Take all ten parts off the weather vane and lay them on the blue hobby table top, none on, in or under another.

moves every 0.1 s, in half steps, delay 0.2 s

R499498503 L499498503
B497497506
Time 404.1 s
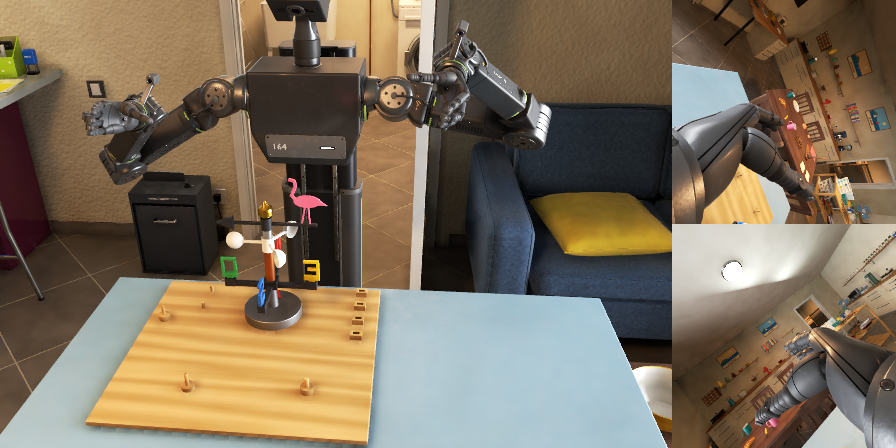C528 R401591525552493415417472452081t513490603i518589604m503590605r489590602l476588586e363650619 L540579513424492436445456571081t513510603i518411604m503411605r489410602l476412586e607620590

B490489521
B481480538
R493498512 B477475547
B478476545
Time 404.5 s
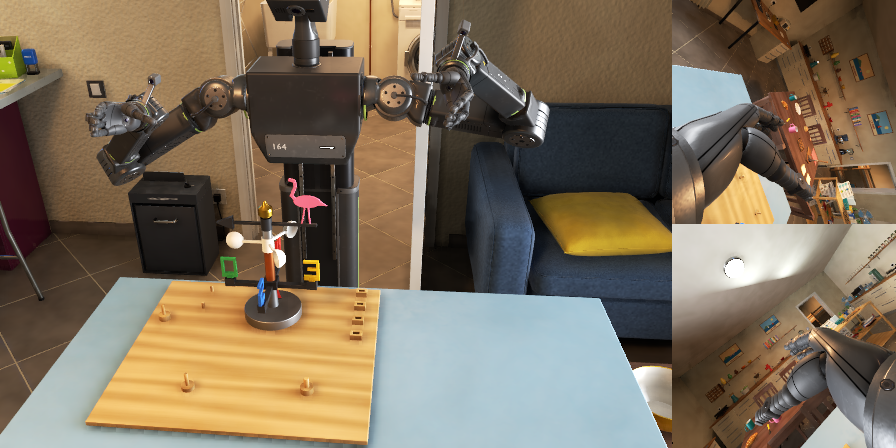C528 R404591524555494417419472448081t513490603i518589604m503590605r489590602l476588586e362649618 L543579517427492433442456568081t513510603i518411604m503411605r489410602l476412586e606620596

B484483533
B492492515
hold
hold
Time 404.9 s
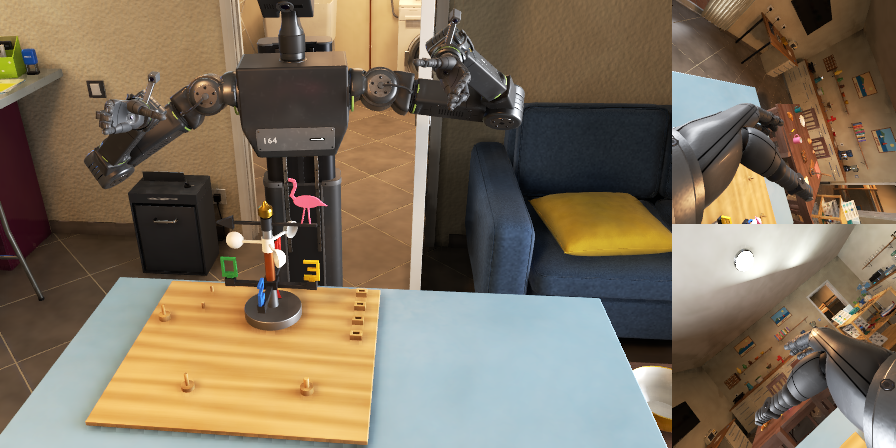C528 R407590527564493424425472440081t513490603i518589604m503590605r489590602l476588586e357650613 L546578536435492425434457562081t513510603i518411604m503411605r489410602l476412586e602620621

hold
hold
hold
hold
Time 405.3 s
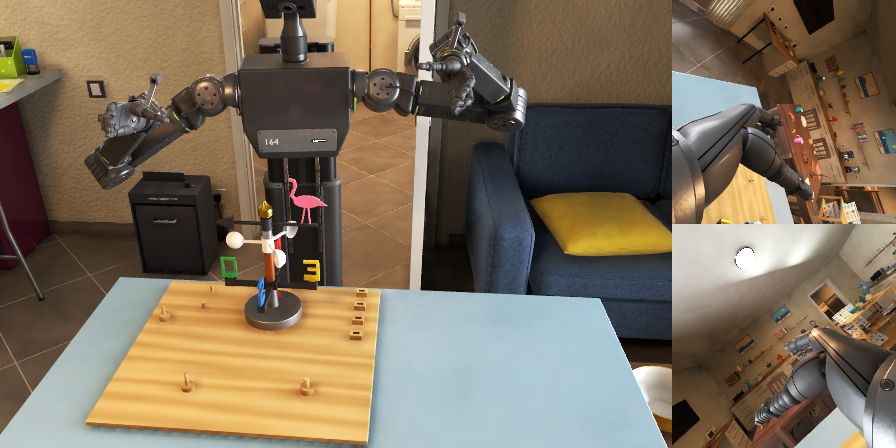C528 R409591525564493424425472440081t513490603i518589604m503590605r489590602l476588586e357650612 L548579534435492425435456561081t513510603i518411604m503411605r489410602l476412586e602620622

hold
hold
hold
hold
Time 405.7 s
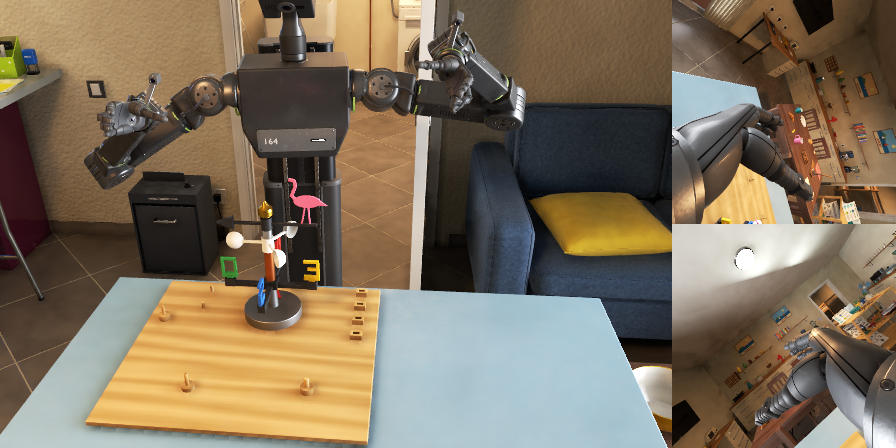C528 R408591526564493424425472440081t513490603i518589604m503590605r489590602l476588586e357650613 L547579534435492425435456562081t513510603i518411604m503411605r489410602l476412586e602620622

hold
L499500503
hold
hold
Ri501500500r500491501l500498501 L499498503
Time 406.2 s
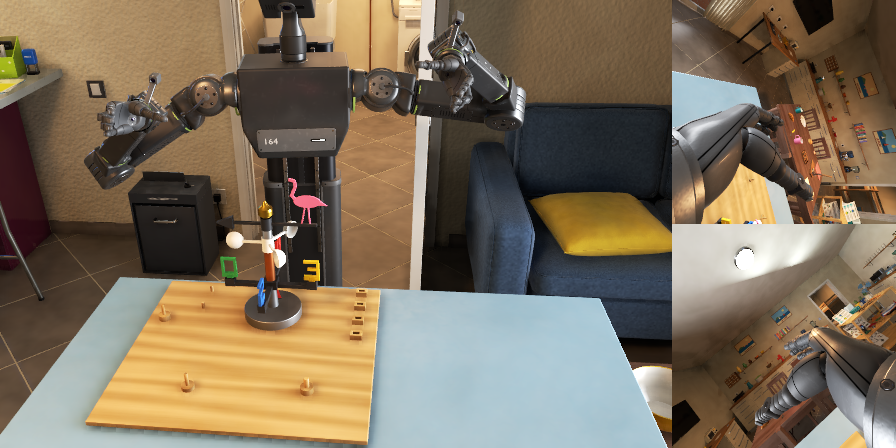C528 R408591526564493424425472440081t513490603i518589604m503590605r489590602l476588586e357650613 L547579535435492425435456562081t513510603i518411604m503411605r489410602l476412586e602620622

Rm501500500r500464495l502480506
Ri502500500m502500500r502446473l505455497
Rr502455456l506448474
Rl504465460
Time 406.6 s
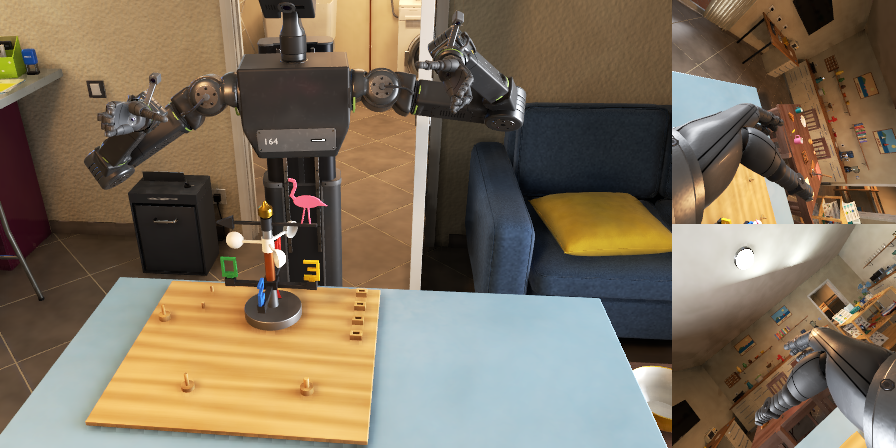C528 R408591526564493424425472440081t513490603i518589604m503590605r489578603l477583588e357650613 L547579535435492425435456562081t513510603i518411604m503411605r489410602l476412586e602620622

Rr501496480
Rl500499486
Rr500500498l501500498
R510502501504496507500r500501496l500501498 L495508503497506492500
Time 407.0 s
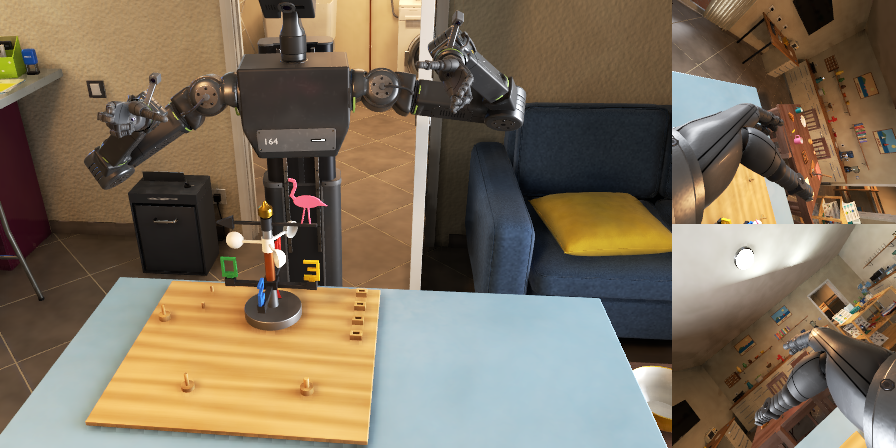C528 R408591526564493424425472440081t513489603i520589604m505590605r491533560l482532555e357650613 L547579535435492425435456562081t513510603i518411604m503411605r489410602l476412586e602620622

R527508497510492520500r500500498l501500499 L489522502491512479500
R542512494518486531500r500500498l500500499 L484536501489520469500
R549516492522484538500r500500499l500500499 L480544499485522462500
R552518492524482541500 L478546500485524459500
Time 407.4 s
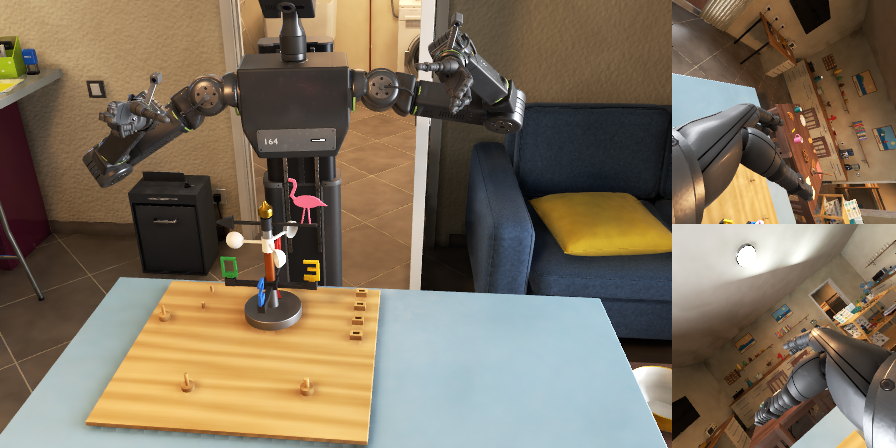C528 R410591525566497425427471438081t513489603i520589604m505590605r492534557l482533551e355647612 L546580535432493427435459564081t513510603i518411604m503411605r489410602l476412586e601623621

R552518492523482542500 L478546500484524460500
R551518493523482542500 L478548500485526459500
R552518492523482542500 L478548500485526459500
R554518491524482541500 L477548501484526458500
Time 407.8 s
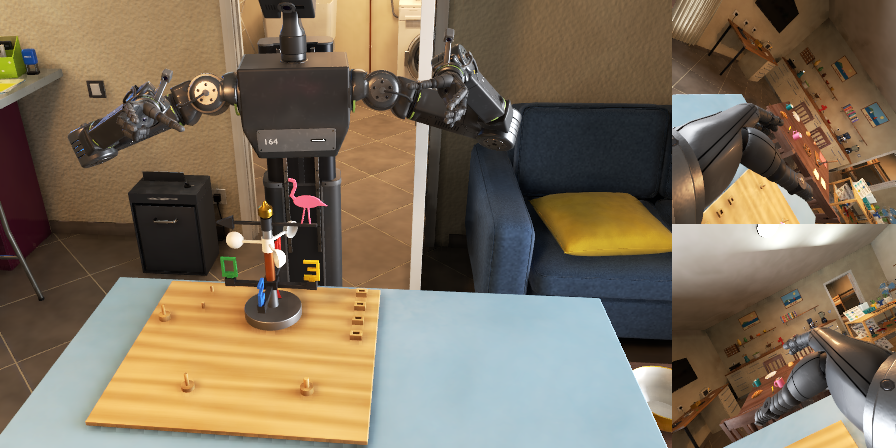C528 R418595523570521432440465428081t513489603i520589604m505590605r492534556l482533550e350633609 L543588535423503436437479575081t513510603i518411604m503411605r489410602l476412586e599633621

R557516492526482543500 L477546501484526458500
R559516492526480543500 L477546501485526459500
R561516494524480544500 L477546501485526459500
R561518494523480542500e542462422 L477546501485526459500
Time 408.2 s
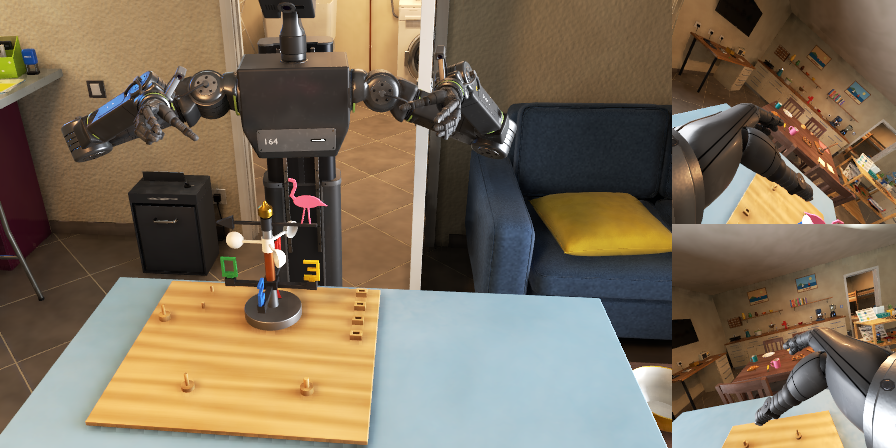C528 R426599522569545443455464418081t513489603i520589604m505590605r492534556l482533550e352627600 L539596535417516447446500584081t513510603i518411604m503411605r489410602l476412586e597639623

R559518492523480542500e538446430 L476546499485526459500
R558518491523482542500e538432434 L474546500485526459500
R557518492523482542500e541432438 L474546500483526459500e511476510
R557518492523482542500e545432440 L474546500483526459500
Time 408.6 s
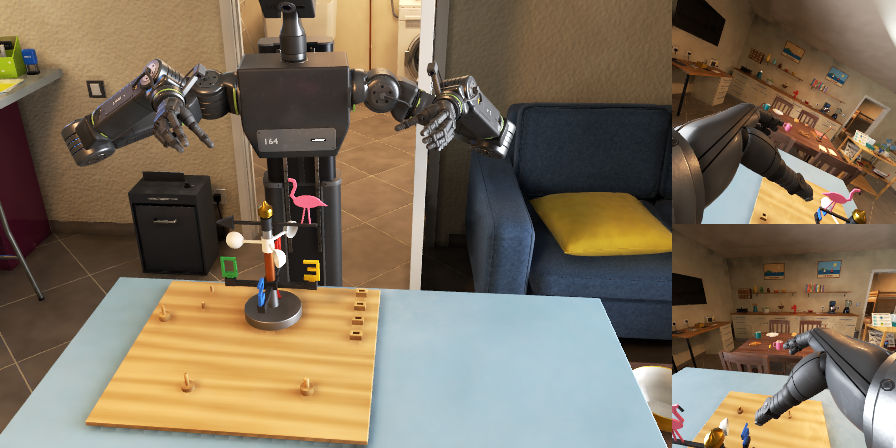C528 R436603520561567458472468409081t513489603i520589604m505590605r492534556l482533550e358623587 L535604535415531457461518590081t513510603i518411604m503411605r489410602l476412586e597639626

R557518492523482540500e549430444 L474544500484526458500e511478502
R543512493518486531500e540440459 L475546502485524459500e511466498
R527506497510492520500 L474546500485524459500e511462495
R510502501 L472546501485526459500
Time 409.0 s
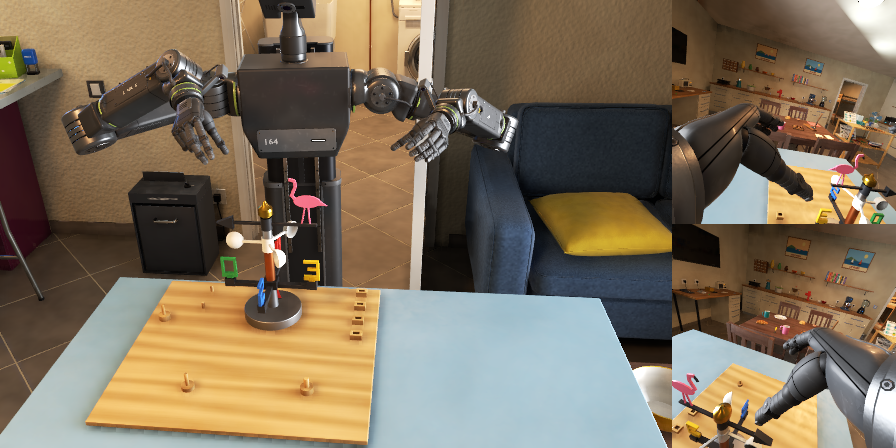C528 R445606518547584474488477403081t513489603i520589604m505590605r492534556l482533550e364612577 L531612535418546465480534592081t513510603i518411604m503411605r489410602l476412586e598636627

L472544501484526458500
L472544501484526458500
L472546501484526458500
L472546501485526459500
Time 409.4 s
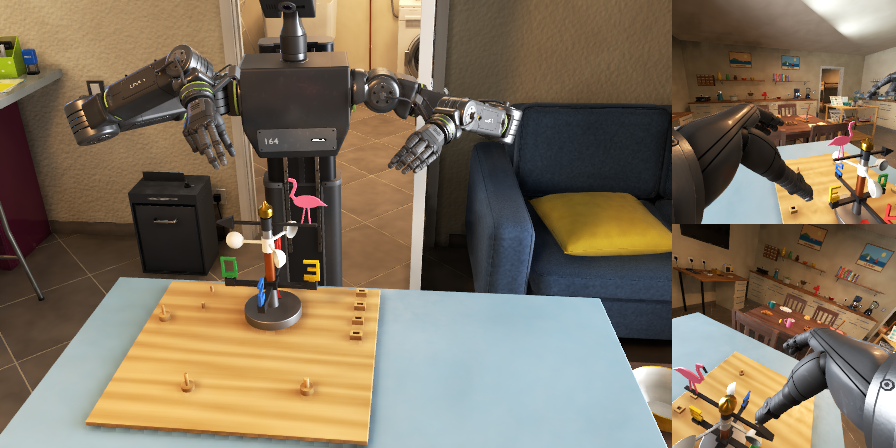C528 R448608518541589480494481402081t513489603i520589604m505590605r492534556l482533550e367607574 L527620535426561472502544590081t513510603i518411604m503411605r489410602l476412586e600630626

L473546503485526459500
L472546504485526459500
L471546502484524458500
L471548502485524459500
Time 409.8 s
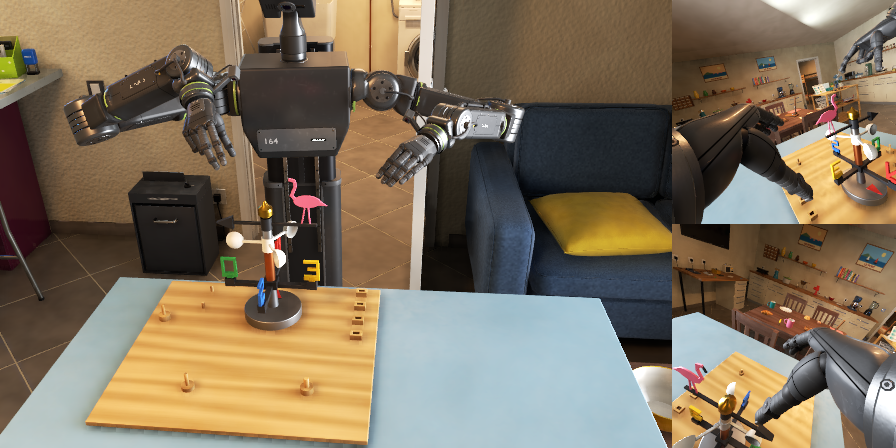C528 R448608518540589480494481402081t513489603i520589604m505590605r492534556l482533550e367607574 L523628535438574475525549584081t513510603i518411604m503410605r489410602l476412586e600629622

L471546502485526459500
L471546502485526459500
L471546502484526458500
L471548502485526459500
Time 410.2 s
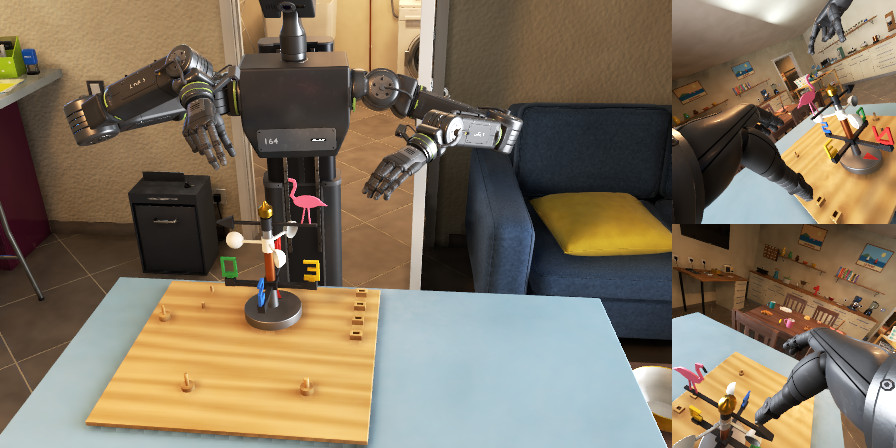C528 R448608518541589480494481402081t513489603i520589604m505590605r492534556l482533550e367607574 L519637535452584476547548574081t513510603i518411604m503410605r489410602l476412586e598633616

L471546502485524459500
L478536503486520468500
L485520503
L492508503496506491500
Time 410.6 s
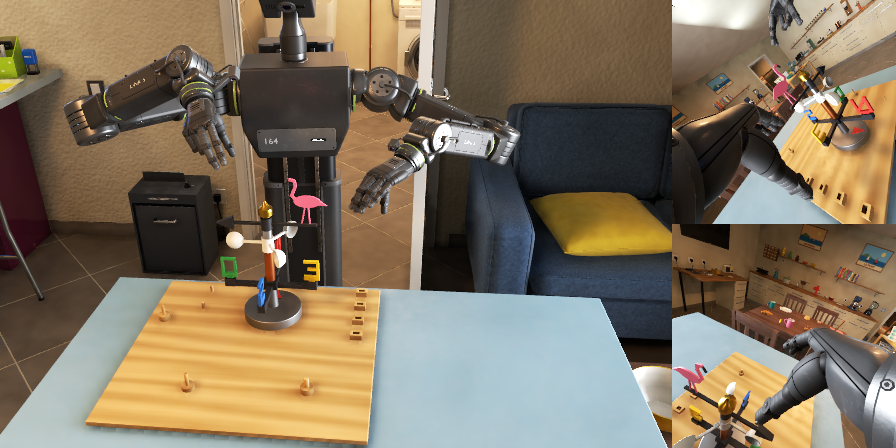C528 R448608518541589480494481402081t513489603i520589604m505590605r492534556l482533550e367607574 L515645535469591474567541562081t513510603i518411604m503410605r489410602l476412586e594638610

hold
L499500503
hold
hold
